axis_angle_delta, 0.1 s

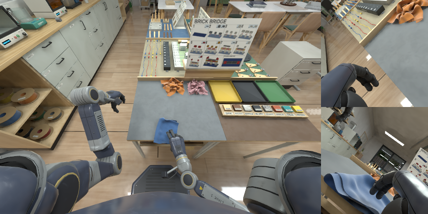R 328 -56 10, 66 17 -73, 71 18 68, 49, tips 15 15 124, 24 79 125, 6 79 125, -10 40 66, -22 39 60. L 470 237 143, 0 1 -100, -98 20 0, 55, tips 15 -12 124, 24 -82 125, 6 -82 125, -10 -40 66, -21 -40 59. Base. Head 0 54. Camera 105 0 645, 58 0 -81, 0 -100 0

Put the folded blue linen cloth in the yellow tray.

right position: 0.0 0.0 1.0; rotation: 0.61 -0.76 0.24 0.1; gripper: 4.9; thumb: 0.0 0.0 0.1; index: 0.0 0.0 0.0; middle: 0.0 0.0 0.0; ring: 0.0 0.0 0.0; little: 0.0 0.0 0.0
left position: 0.0 0.0 0.0; gripper: 5.5; thumb: 0.0 0.0 0.0; middle: 0.0 0.0 0.0; ring: 0.0 0.0 -0.1; little: 0.0 0.0 0.0
base: 0.0 0.0 0.0
